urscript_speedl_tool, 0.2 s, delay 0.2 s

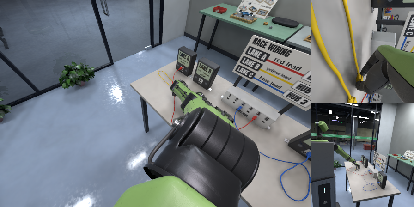R 297 685 491, 40 57 -72, 87 0 48, 3, tips 15 33 124, 16 58 125, 7 44 68, -10 40 60. Base. Head -54 52. Camera 698, 0 78 62, 100 0 0

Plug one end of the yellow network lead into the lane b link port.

speedl(in_tool([-0.047, -0.003, -0.108, -0.24, -0.13, -0.29]), a=5)
rq_move(255)
set_thumb([0.003, 0.009, -0.005])
set_index([0.003, -0.008, -0.004])
set_middle([0.000, 0.000, -0.009])
set_ring([0.000, 0.005, -0.008])
set_base([0.000, 0.000, 0.00])
set_head([0.00, 0.00])
